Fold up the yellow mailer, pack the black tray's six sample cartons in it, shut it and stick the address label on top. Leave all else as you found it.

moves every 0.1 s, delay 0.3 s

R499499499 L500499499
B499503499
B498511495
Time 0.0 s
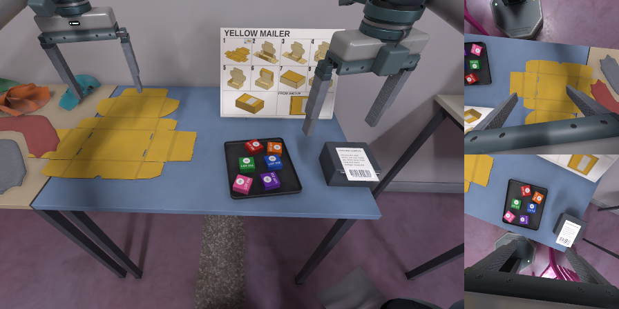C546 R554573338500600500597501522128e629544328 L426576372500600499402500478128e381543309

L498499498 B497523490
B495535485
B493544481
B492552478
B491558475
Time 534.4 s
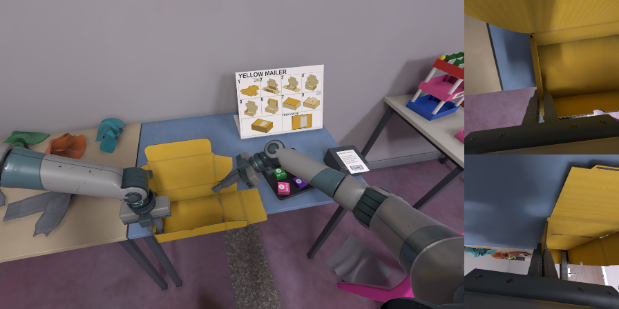C546 R483676371418553480520494402017e592625321 L440681330499600501598501522010e375564306

R501499499
R508500501501500500500
R517502503502500500500
R529504506504500501500
R537505507505500501500
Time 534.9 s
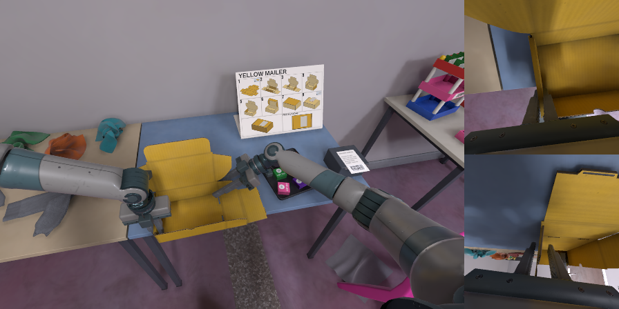C546 R483677370417553480520494402032e592625320 L440681330499600501597500523009e375564305

R536504502505500501500
R526502492
R512500477
R499498466
R483497462
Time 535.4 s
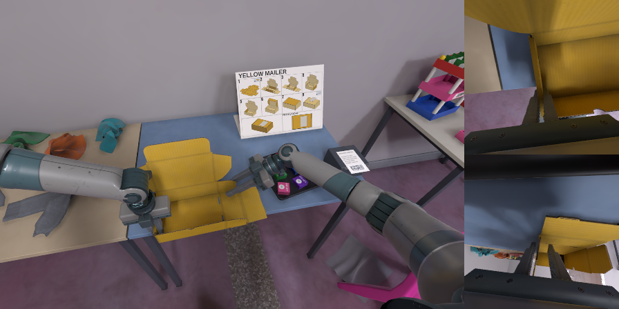C546 R496679371417553483520500402032e599625317 L440681330499600501597501523009e375564305

R470497466e500505493
R460498479
R458500493
R464501504
R474500510
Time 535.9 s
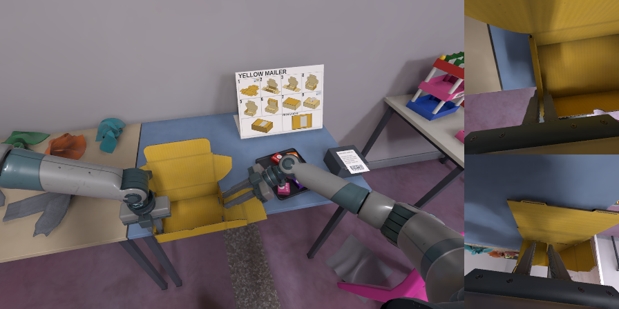C546 R491678358417553483520500402033e606627310 L440681330499600501597501522009e375565305

R486500509
R495499504
R503495495
R510488486
R524479476
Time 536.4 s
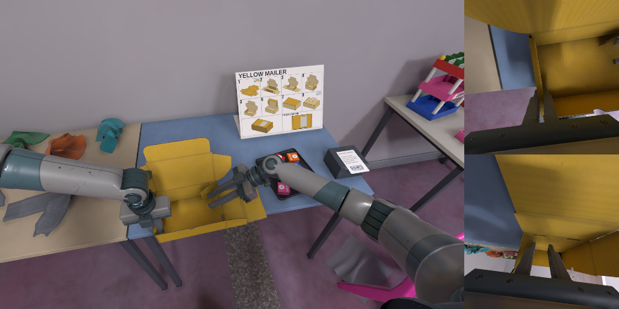C546 R479678360417553483520500402032e596629314 L440681330499600501597500523009e375565305

R537471468500500500468
R551468464500500500500
R557469463
R553477456
R543487449
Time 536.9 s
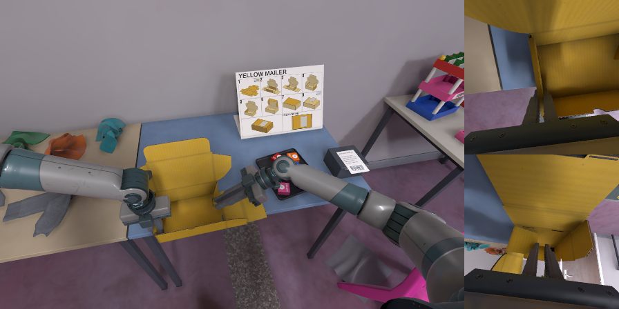C546 R488671351417553483520500402000e607626310 L440681330499600501597500523009e375565305

R528498451e537483471
R515507461
R501523474
R491536484
R487541492
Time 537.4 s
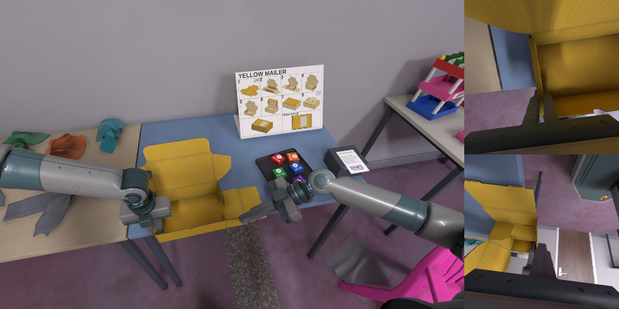C546 R508664331417553484520501402000e633614295 L440681330499600501597501523009e375565305

R488535499
R495521514
R499508530
R496499542
R487496542
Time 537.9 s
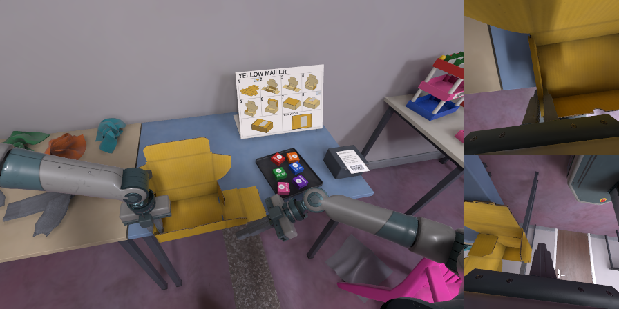C546 R505679328417552483520500402000e628622292 L440681330499600501597501523009e375565305

R473496535
R462497524
R455498507
R455499492
R464500482
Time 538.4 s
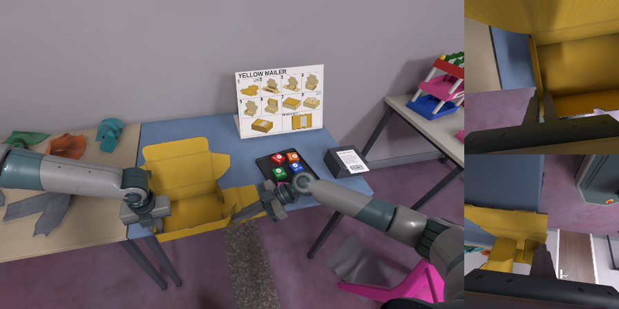C546 R497678344417552482521500402000e617626302 L440681330499600501597500525009e375565305

R476501478
R488501483
hold
hold
hold
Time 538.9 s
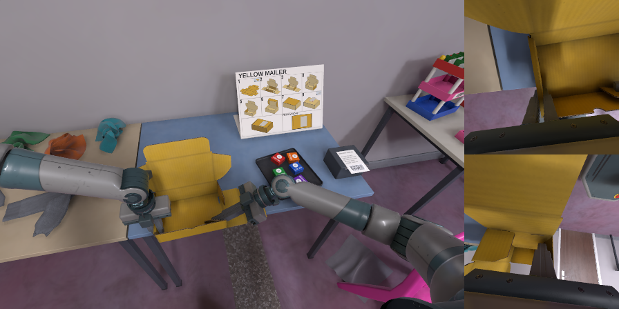C546 R484678338417553483520500402000e610630303 L440681330499600501597500523009e375564305

hold
R500494506
R500487514500499500500
R503476524
R508468527501498498500
R515461521502498494500e510471525
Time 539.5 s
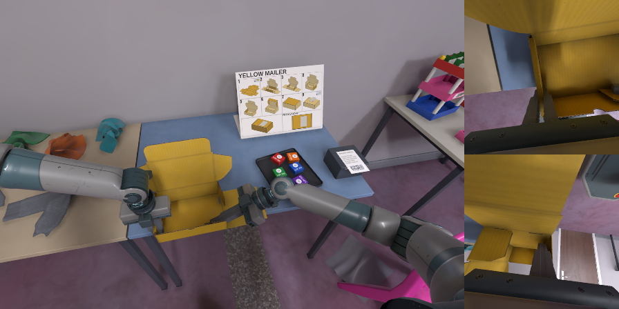C546 R483677339417553483520500402000e610630303 L440681330499600501597500522009e375564305

R522458511503498490500
R527466502508495489500
R531478498513491491500
R536493497521484495500
R541505497528478497500
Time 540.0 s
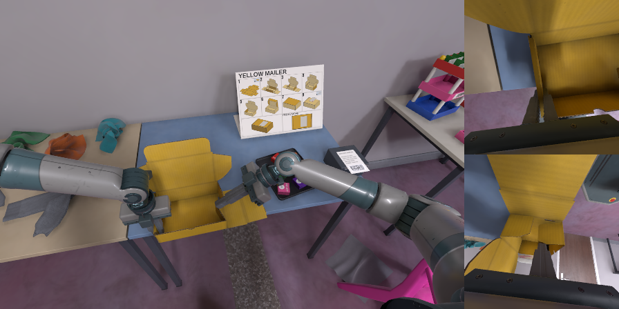C546 R490661347423562483524503403000e614617314 L440681330499600501597500523009e375565305

R546512498534472498500
R548515498537470498500
R550516497538468498500
R551515496538468498500
R551514496539468497500
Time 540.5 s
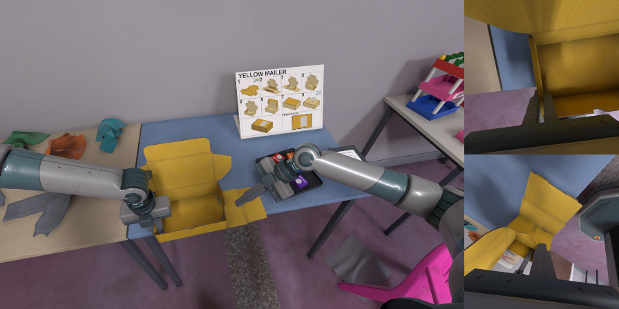C546 R509662346431572488554540426000e627609309 L440681330499600501597500523009e375565305

R550514497538469498500
R545514497535472498500
R539516498530476498500
R526524501522482498500
R514534505514489499500
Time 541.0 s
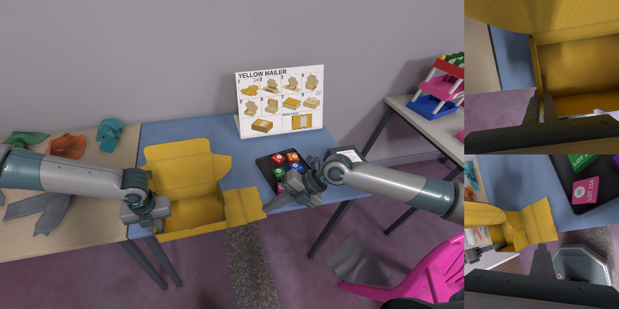C546 R531669345436577501576564490000e642599297 L440681330499600501597500523009e375565305

R503544508507494499500
R497548508e483526505
R490543506
R485533503
R479518498
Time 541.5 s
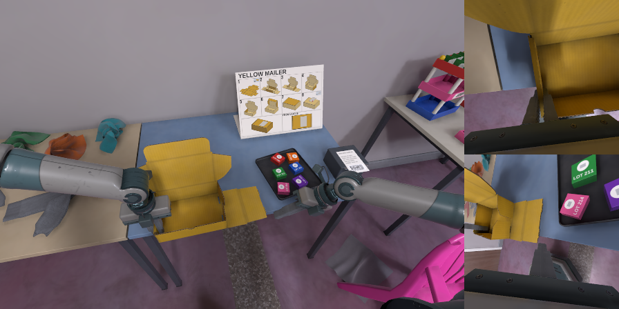C546 R538685347436577506576562518000e643602294 L440681330499600501597500523009e375565305

R475504495
R479486494
R486472497
R490463498499500500500
R487460498
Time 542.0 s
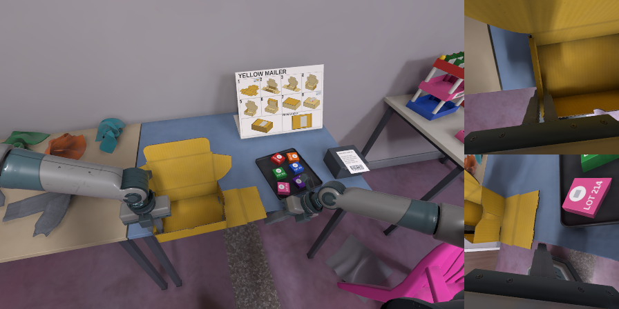C546 R529692347436577506576562518000e636609296 L440681330499600501597500523009e375565305

R481461497498498500500
R476464497497497499540
R476468499496497498540
R478473501496496497540
R479477503495496494500
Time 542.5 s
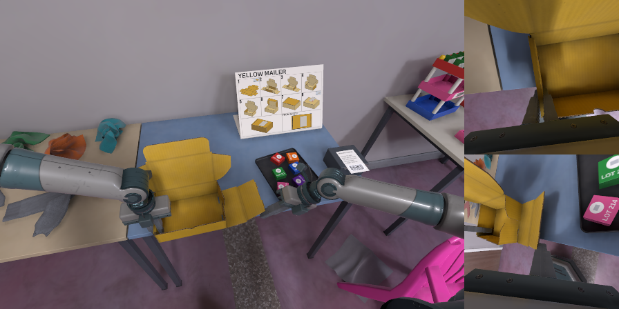C546 R525677346437577505577562518002e637606298 L440681330499600501597501523009e375565305

R477479504495495491500
R475478503496496488500
R472477501497496486500
R470479499498497485500
R468482498499498484500
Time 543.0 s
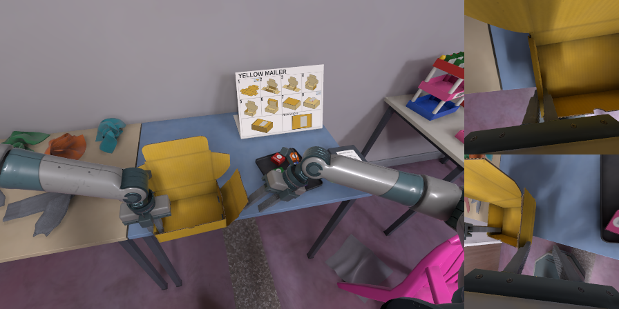C546 R514665347445584495582554519058e627606312 L440681330500600501597500524009e375565305

R468487498500498484500e444496542
R468492498501499484500
R470498499502500486500
R472505500502500488500
R475513500502500491500
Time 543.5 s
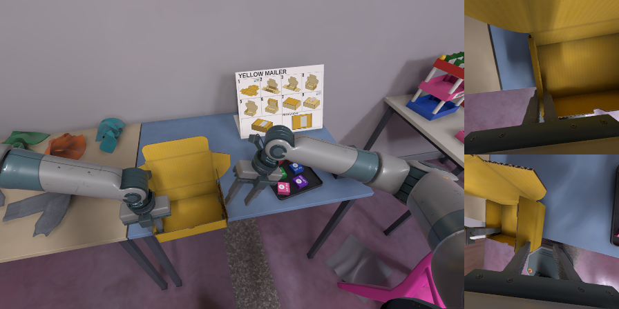C546 R501659346467594493592534521058e605606330 L440681330500600501597500524009e375565305

R477520500502500493500
R482523498501500495500
R486521498501501496500
R492514498
hold
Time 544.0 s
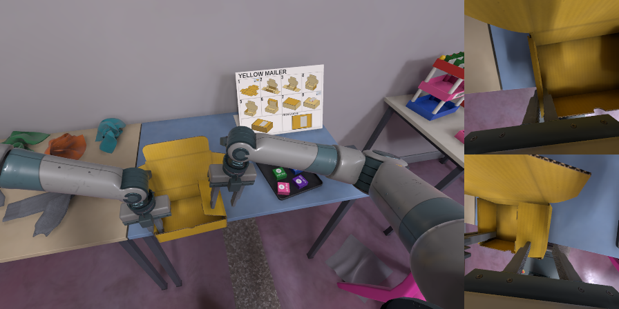C546 R491664346481598495595520523058e586608336 L440681330500600501597500524009e375565305

hold
R500501500
hold
R500502500
R500507502500499499500
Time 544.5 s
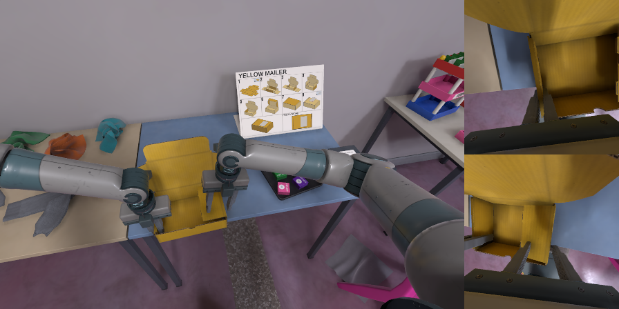C546 R489668346483598496596518522058e584610336 L440681330500600501597500524009e375565305

R501514504501498497500
R503521506502498493500
R505524506502498490500
R507520505503499488500
R507514503503500489478
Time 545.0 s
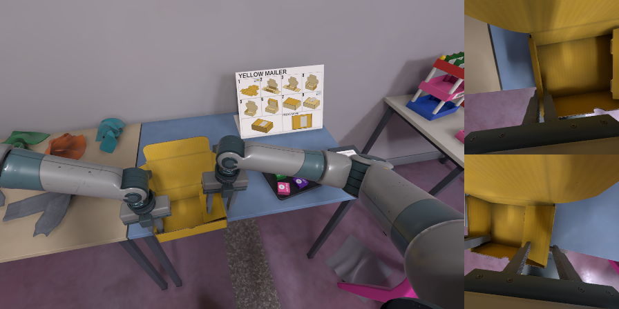C546 R489671347485599496596516523058e583610336 L440681330500600501597500524009e375565305

R506507501502500492500
R503504500501500496470
R502501500
R502499500500500499476
R502497500
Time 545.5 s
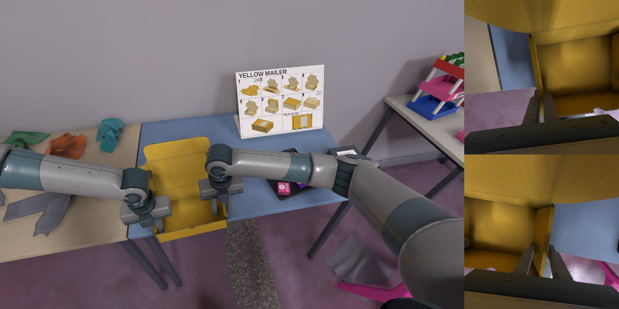C546 R492678348499600499597501525024e576611337 L441681330500600501597500523009e376565305

R501496500 L499508498499501500500
R498496499
R497495499
R497495499
hold
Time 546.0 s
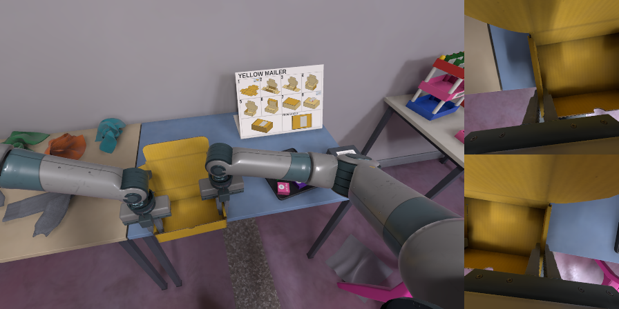C546 R492677348500600499597500525009e576611337 L440681330499600501597500523009e375565305

hold
hold
R498500499500500502506
R498503499
R498506499
R498509499
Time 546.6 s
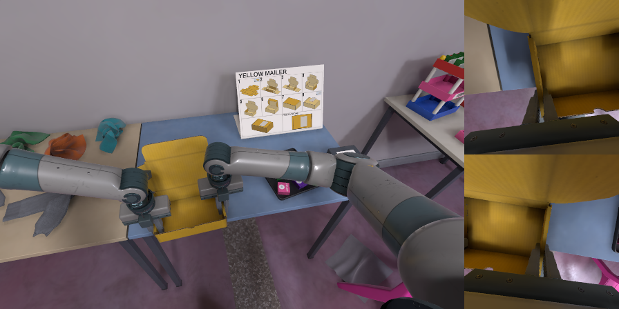C546 R492676348501600500597499525008e575610337 L440681330500600501597499523009e375565305

R498510499
R498514499
R498516499
R498517498
R498516498
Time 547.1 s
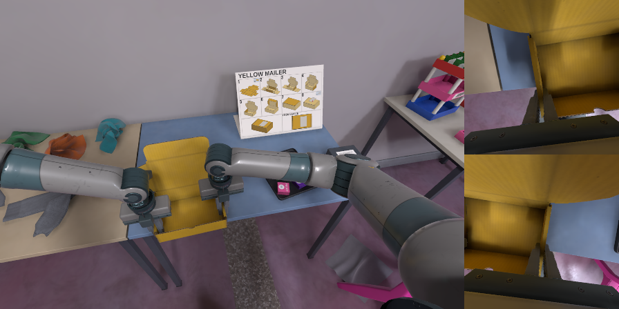C546 R492678349500600500597500524009e576611337 L440681331500600501597500523009e375565306

hold
hold
hold
hold
R500500500500500500500
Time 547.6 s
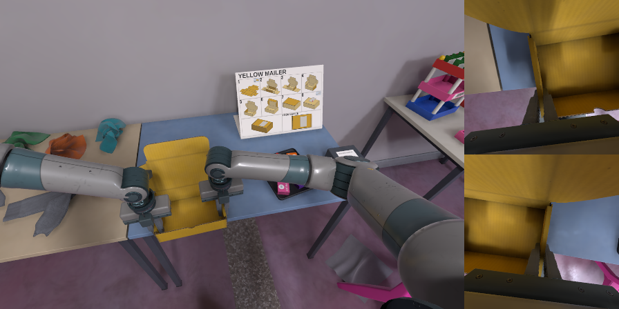C546 R492680349500600500597500524009e576612336 L440681331500600500597500523009e375565306

hold
hold
hold
hold
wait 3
R500505499499500500517 L500504498
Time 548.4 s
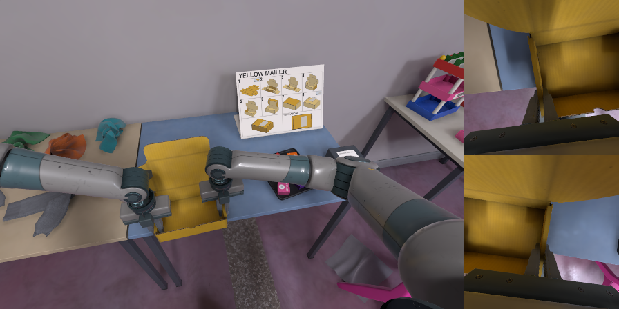C546 R493680349500600501597500524009e576612336 L440681330500600501597500523009e375565305

R500510498 L501501498
R500511498 L501500499
R499504498
R499492498
R500481497
R500463498
R501450499500500500532
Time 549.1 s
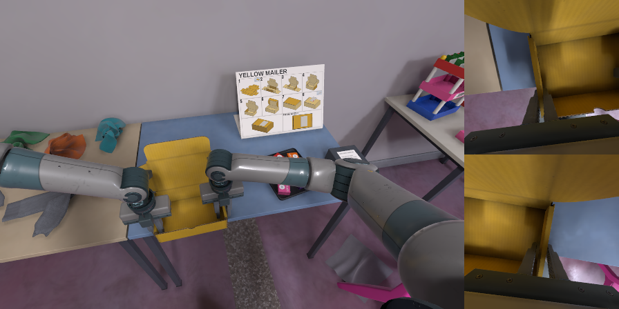C546 R493683348500600500597500524026e576613335 L441680330500600500597500523009e376564304

R506447500 L500497499
R515455499 L500494499
R531470498 L500491500
R546484498e544486496 L501491500
R562494499 L502493499
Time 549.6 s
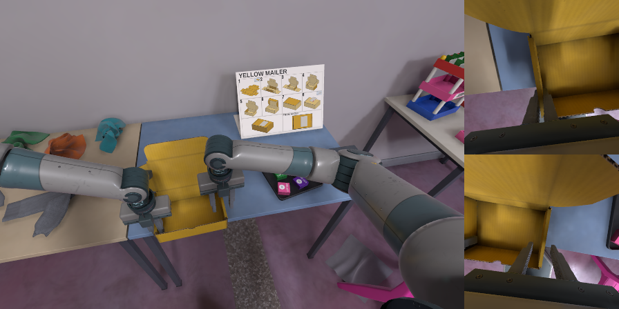C546 R493667348500600500597500525059e577607338 L441681329500600500597500523009e376564304

R570498499500501500500
R571502498499506500500 L501498499
R566504498499512500500
R555507500499520500500
R542509502500525499500
